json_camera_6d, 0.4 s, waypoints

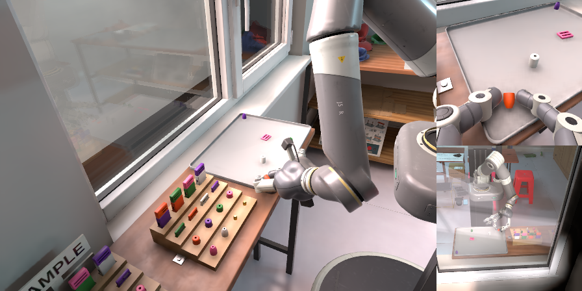R 138 87 798, -38 5 92, 87 -31 38, 18, tips 0 -22 175, 30 124 157, 0 20 178, -30 123 159. Camera 552, -8 -82 -56
{"arm": {"position": [0.138, 0.087, 0.798], "rotation": [-0.308, -0.949, -0.072, 0.872, -0.312, 0.378], "gripper": 0.018, "thumb": [0.000, -0.022, 0.175], "index": [0.030, 0.124, 0.157], "middle": [0.000, 0.020, 0.178], "ring": [-0.030, 0.123, 0.159]}}

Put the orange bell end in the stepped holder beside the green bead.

{"arm": {"position": [0.138, 0.087, 0.798], "rotation": [-0.303, -0.951, -0.066, 0.874, -0.305, 0.379], "gripper": 0.000, "thumb": [0.000, -0.017, 0.176], "index": [0.030, 0.125, 0.157], "middle": [0.000, 0.012, 0.178], "ring": [-0.030, 0.125, 0.157]}}
